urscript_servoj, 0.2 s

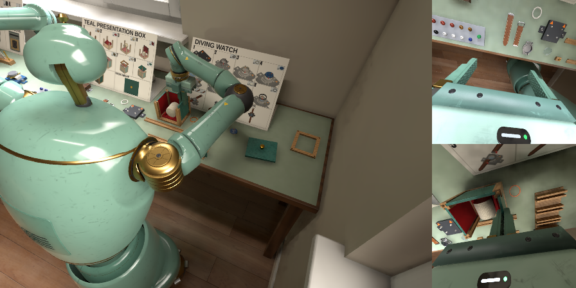R joints 116 21 -86 97 -123 118 36, 542 -56 102, -1 0 -100, 1 -100 0, 4. L joints 36 131 2 130 161 -95 60, 377 348 209, 0 0 -100, 0 -100 0, 110. Torso joints 123. Base. Camera -121 -505 749, 60 26 -76, 42 -91 2
servoj([2.0313, 0.3673, -1.4962, 1.6865, -2.1510, 2.0585, 0.6233]) # right
rq_move(246) # right
servoj([0.6338, 2.2830, 0.0293, 2.2768, 2.8128, -1.6516, 1.0394]) # left
rq_move(0) # left
set_torso([0.123])
set_base([0.000, 0.000, 0.0000])

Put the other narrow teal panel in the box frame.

servoj([2.0105, 0.3707, -1.5018, 1.6939, -2.1602, 2.0413, 0.6348]) # right
rq_move(255) # right
set_base([0.000, 0.000, -0.0001])
